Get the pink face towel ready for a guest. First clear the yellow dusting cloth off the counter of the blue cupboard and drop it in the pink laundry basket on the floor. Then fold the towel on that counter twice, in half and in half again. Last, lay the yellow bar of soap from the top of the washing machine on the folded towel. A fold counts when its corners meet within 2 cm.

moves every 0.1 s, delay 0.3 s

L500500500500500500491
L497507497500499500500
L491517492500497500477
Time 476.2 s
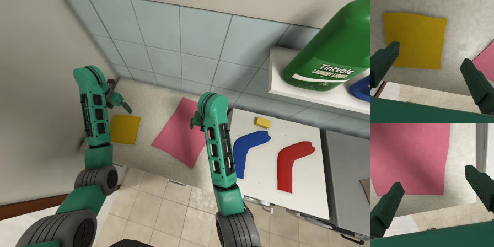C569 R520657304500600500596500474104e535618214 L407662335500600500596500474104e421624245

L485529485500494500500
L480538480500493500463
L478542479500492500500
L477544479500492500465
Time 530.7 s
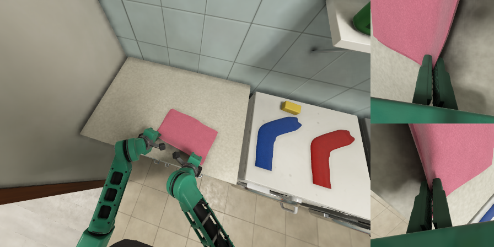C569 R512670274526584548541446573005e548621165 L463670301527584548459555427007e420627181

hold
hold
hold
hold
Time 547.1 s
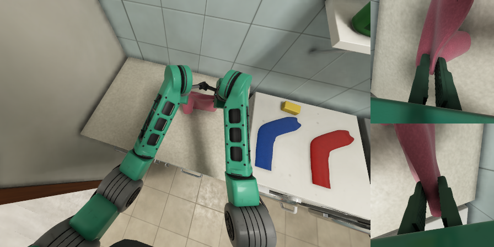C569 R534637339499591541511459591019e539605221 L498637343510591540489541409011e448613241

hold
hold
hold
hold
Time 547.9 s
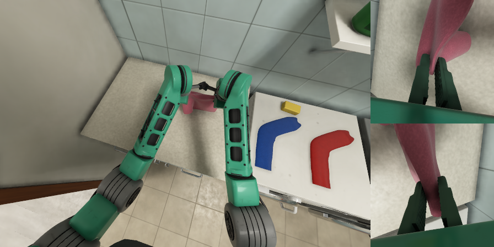C568 R534638338500590543510457590019e539607219 L498638343510590542489543410011e447615239

R496516464508500498500 L494517463508500499500e475515454
R496516461507500498500 L494515461507499499500
R496516461506500499500 L494517461506499499500
R496518461505500500500 L494518461505500499500
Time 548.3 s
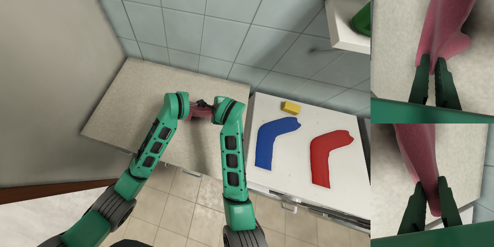C569 R532647325501585553510447584020e539618200 L496647329511585551489553416011e439623222

R496520462504500499500 L494520462505500500500
R496522462503500499500 L494522462504499500500
R496523463504500499500e506501454 L494524463504499500500
R496524464504499499500e507497454 L494523464504499499500
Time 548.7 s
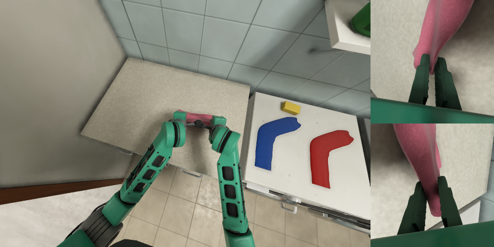C569 R530654309502580560510441580020e541623179 L494654314512581558490559420011e428627207

R496522464503499499500 L494522464503499499500
R497519465503500500500 L494520465503499500500
R497515469 L494516469
R498512473 L495511473
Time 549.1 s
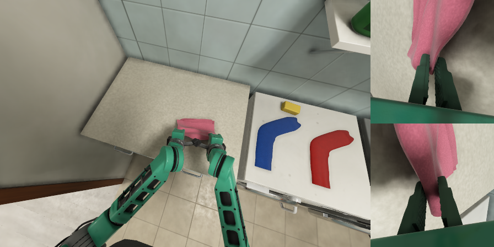C569 R528663294502577563509437577020e544622161 L493663299513577562491563423011e416627195

R499507483 L496506483
hold
hold
hold
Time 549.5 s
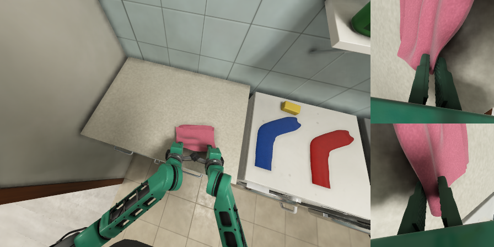C569 R527668284502576565509435576020e547621150 L491668288512576563491564424011e408626192

hold
R500501499499500499526 L498501499500500500535
hold
hold
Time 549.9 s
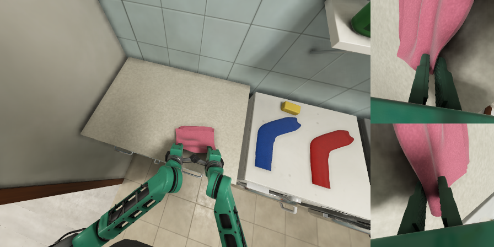C569 R527668283502576565509435576020e547621150 L491668288512576563491564424011e408626191

hold
hold
hold
R500500500
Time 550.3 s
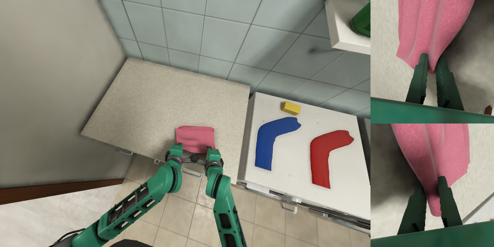C569 R527668283503576564509436576027e547621150 L491669288513576563490565424021e407625191

hold
hold
hold
hold
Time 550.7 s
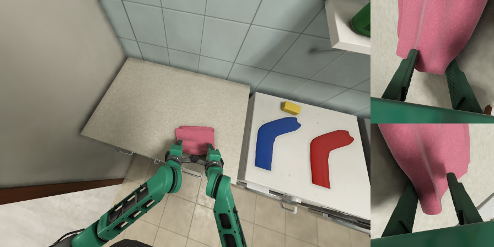C569 R527668283503577564509436576046e547621150 L491669288512576563491565424046e407625191

hold
R500498499500500500505 L500498499500500500505
R499487491498500501500e501503495 L499487491498500500500e499499500
R500475483495500501513e502504494 L496475484495499501514e496492499
R505472484491504502500e498503503 L490469486490499501500e502492499
R510475491488508503519 L486472494487499502520
R514485502486511505500 L483480507486498502500
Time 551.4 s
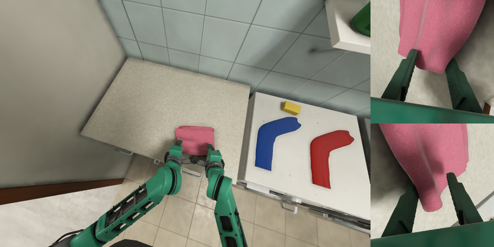C569 R527663280502578562510438578046e548621149 L490663284512578561491562422047e406624191

R517493509486513505516 L482489515485497503512
R518499512485514505500 L481493519485497503500
R518499512485514505506 L481493519486498502510
R517499512486513505500 L481493518486498502500
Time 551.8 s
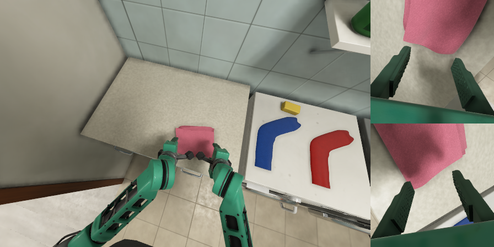C569 R533657279505588547524454585070e544622159 L484655285508589545492546412072e414623192

R516499512486513504507 L482493517486497503510
R517498512486513504500 L482493518485497503500
R517497512487513505507 L482493519486497502510
R516498511487513505500 L482492518486498502500
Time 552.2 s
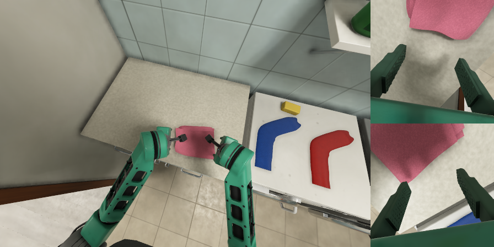C569 R540657284505596526544474586081e541621177 L476652293504596526494527404086e424622201

R514499510487513504503 L482493515487498502506
R511499509490510503500 L486494513490498502500
R507499506493506502500 L491496508493498502500
R504500501496503501500 L495498503
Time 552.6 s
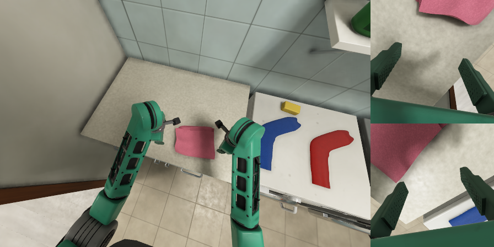C569 R546656289502600507561494579090e542617193 L468649300501600506496506400099e431617214

L498499501499500500500
hold
hold
hold
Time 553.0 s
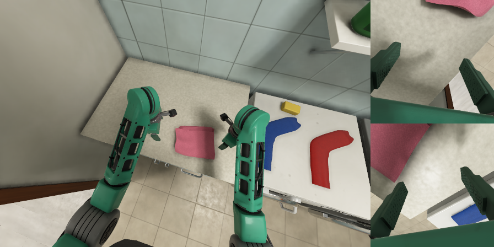C569 R548655290500600500565500576090e543615199 L466648302500600500498500400100e433614219

R496502503500497500497
R492505505499492500490
R487507508499488501500 L500500500
R484508511499485501483
R483510511498483501500
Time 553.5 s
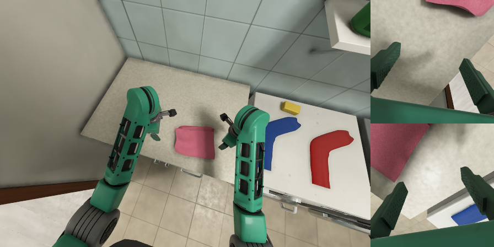C569 R547656291500600500563500578090e542614200 L466648302500600500498500400100e433614219

R483510512498483501479
R482510511498483501500
R483510511499483501489
R483510511499484501500
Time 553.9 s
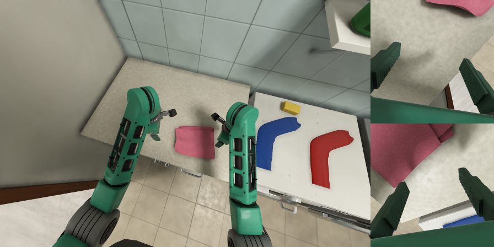C569 R541660295499600497544503590075e541613205 L466648302500600500498500400100e433614219

R484509511499485501495
R488506509499488501500
R492504506499492501500
R496503502500495500500
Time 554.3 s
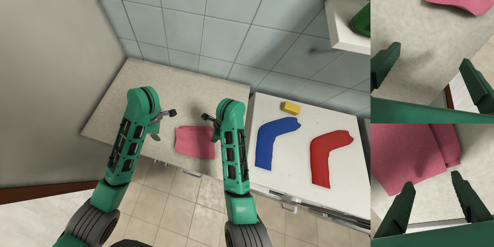C569 R534664300499600494522506597058e539612210 L466648302500600500498500400100e433614219

hold
R499500500500500500500
hold
hold
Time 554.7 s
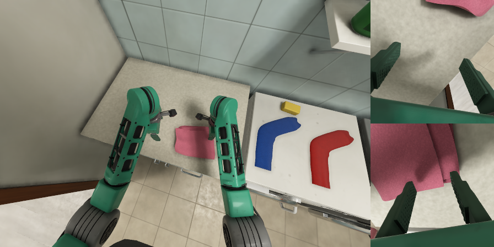C569 R531666302499600493511507599056e538612212 L466648302500600500498500400100e433614219

R501506500
R501512500
R500514501
R500512502
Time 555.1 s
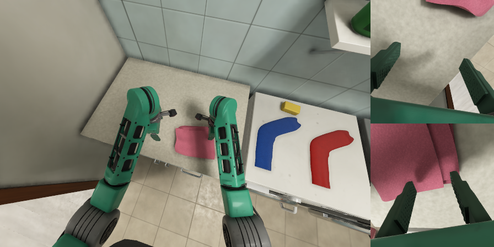C569 R530666302499600493511507599056e538612212 L466648302500600500498500400100e433614219

R500507501
hold
R500501500
R500501500500500500493
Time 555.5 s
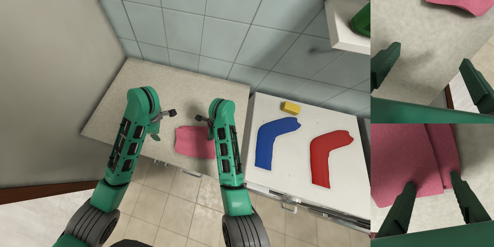C569 R531671302499600493511507599056e538613213 L466648302500600500498500400100e433614219

hold
R500500500500500500493
hold
R500501500
hold
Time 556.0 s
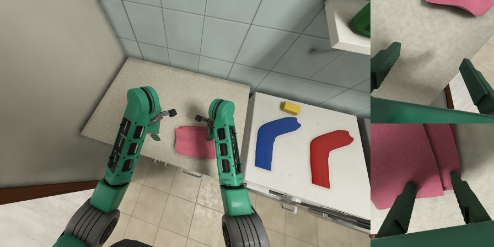C569 R531671302499600493511507599056e538613213 L466648302500600500498500400100e433614219

R500500500501500500492
R500500498
R500501497500500500490
R499502496
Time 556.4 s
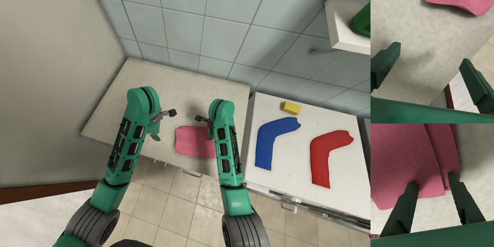C569 R531671302499600493511507599049e538613212 L466648302500600500498500400100e433614219

R499502496
R499502495500500500490
R500501495500500500490
R500502495500500500490
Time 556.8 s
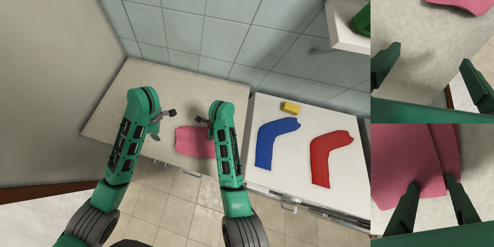C569 R530672301499600493511507599039e538614211 L466648302500600500498500400100e433614219

R500502496500500500490
R499502496500500500490
R499503496500500500490
R499502496500500500491
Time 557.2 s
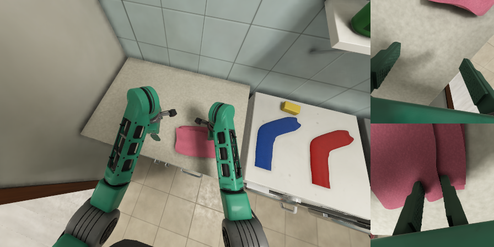C569 R530672299499600493511507599023e539615209 L466648302500600500498500400100e433614219

R500501496500500500493
R500501496
R500502496
hold
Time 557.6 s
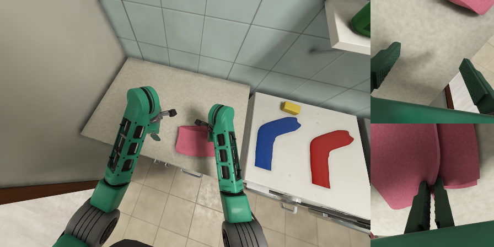C569 R530673297499600493511507599007e539615208 L466648302500600500498500400100e433614219

R499501498
hold
hold
hold
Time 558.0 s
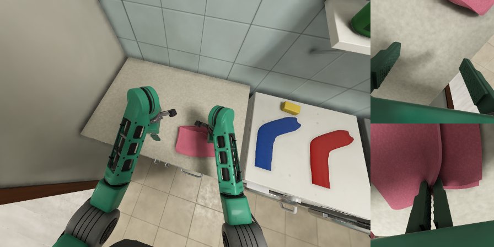C569 R530673296499600493511507599007e539616206 L466648302500600500498500400100e433614219

R500495502
R499490505
R499490509
R498494512
R499499512
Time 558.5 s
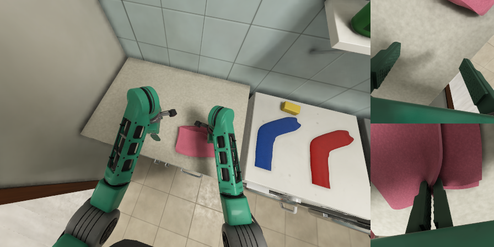C569 R530672297499600493511507599007e539615207 L466648302500600500498500400100e433614219

R499502511
R499502507
hold
hold
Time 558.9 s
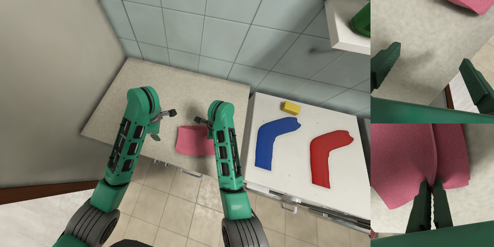C569 R529670301499600493511507599007e538613212 L466648302500600500498500400100e433614219

hold
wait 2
R501505502
R502510503500500500508
hold
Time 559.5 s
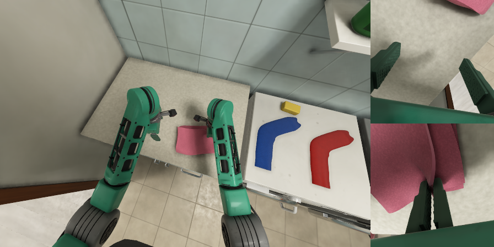C569 R529670302499600493511507599007e538613213 L466648302500600500498500400100e433614219

hold
R500501500
hold
hold
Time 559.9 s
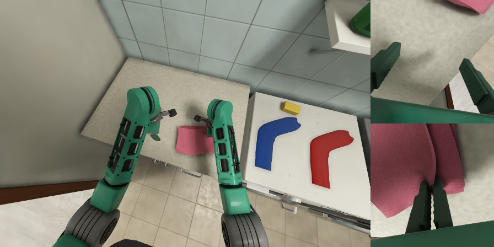C569 R529673303499600493511507599008e538614213 L466648302500600500498500400100e433614219

R500500500500500500509
R500500501
R500500503500500500513
R501500504e500495504
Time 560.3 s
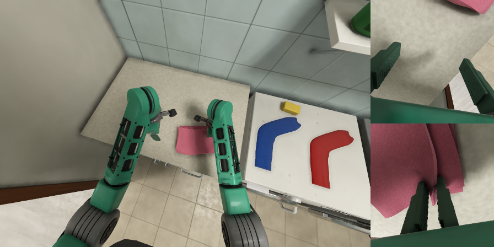C569 R529673303499600493511507599016e538614213 L466648302500600500498500400100e433614219

R501499505500500500512
R501499505
R501500505500500500512
R500500504
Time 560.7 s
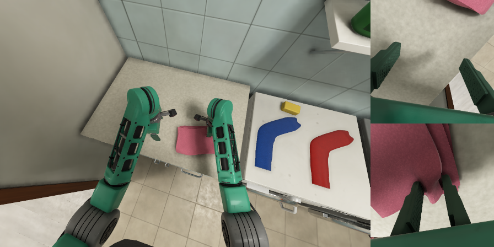C569 R530673305499600493511507599033e538613215 L466649302500600500498500400100e433614219

R500499505500500500512
R500499505
R501499505501500500511
R501499505
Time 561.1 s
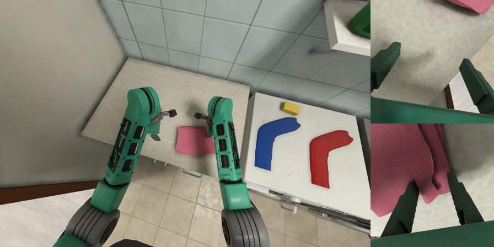C569 R530673307499600493511507599050e538612217 L466649302500600500498500400100e432614219

R500499505
R500500504
R500498505
R501493503
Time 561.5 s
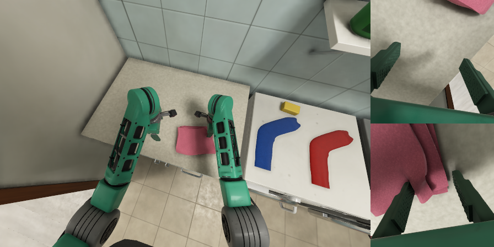C569 R530672309499600493511507599064e538611219 L466649302500600500498500400100e433614219

R501488502
R501483500
R502479500
R502479500
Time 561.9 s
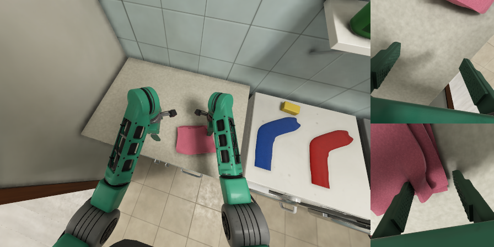C569 R530670310499600493511507599064e538610220 L466649302500600500498500400100e433614219

R502483500
R501490500
hold
hold
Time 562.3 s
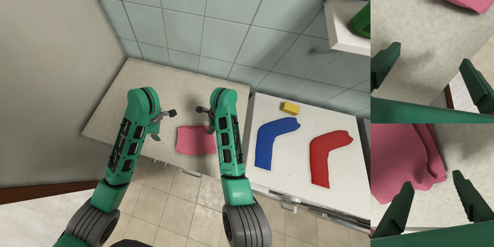C569 R531662310499600494511506599064e538608220 L466649302500600500498500400100e432614219

hold
R497510499
R493520499502500499500
R491525500503500499500
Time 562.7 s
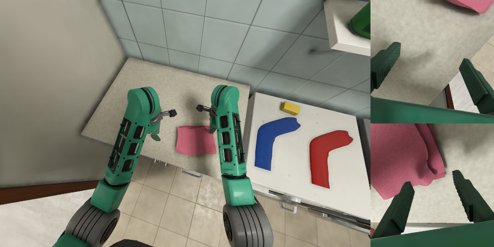C569 R531660310499600494511507599064e538607220 L466649302500600500498500400100e433614219

R492522502503500500500
R498514507
R503505512
R504500514
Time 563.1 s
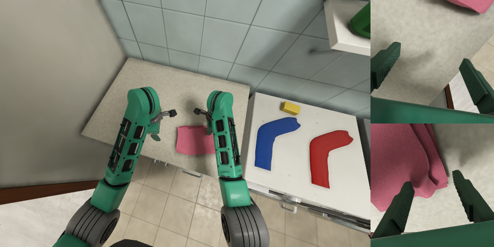C569 R528669310499600496511504599064e537611219 L466649302500600500498500400100e433614219

R504500513
R505500512
R505501512
R504501511
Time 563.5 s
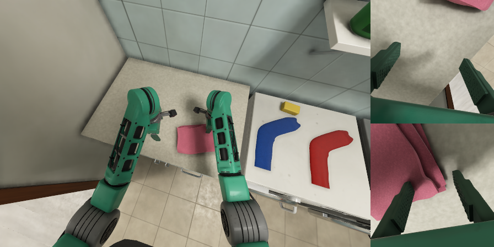C569 R529670315499600497511503599064e537609223 L466649302500600500498500400100e433614219

R504499510
R504490505
R503480500
R502474497
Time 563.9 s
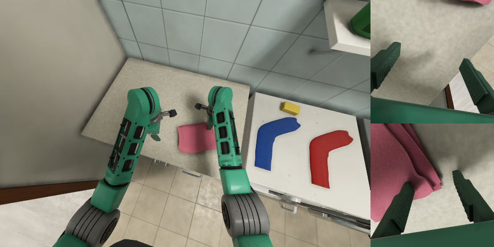C569 R531671320499600497511503599064e538607228 L466649302500600500498500400100e433614219

R501477496
R501486498
R501495500
hold
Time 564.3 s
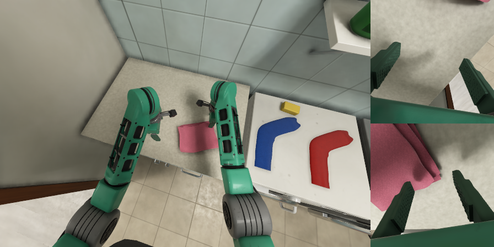C569 R532662319499600497511503599064e538605227 L466649302500600500498500400100e433614219

hold
hold
B500497502
B502488507
B504476514
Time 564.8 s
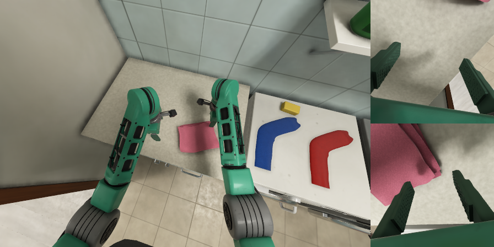C569 R532660319499600497511503599064e538605227 L466649302500600500498500400100e433614219

B505464522
B507454528
B509446533
B510440537
